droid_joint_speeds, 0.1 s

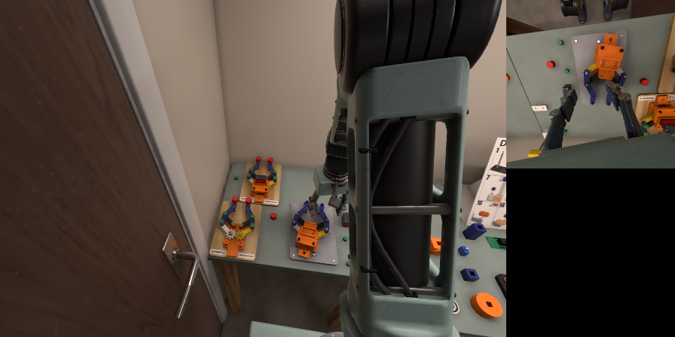R joints -22 29 -24 123 15 28 -22, 440 -15 913, 5 -8 -100, -17 98 -9, 66. Torso joints 399. Base. Camera -1 146 1536, 68 10 -73, 14 -99 0

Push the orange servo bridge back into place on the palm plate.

[-0.46, 0.04, -0.23, 0.13, 0.09, 0.04, 0.79, 0.50, -0.001, 0.000, 0.000, 0.00]
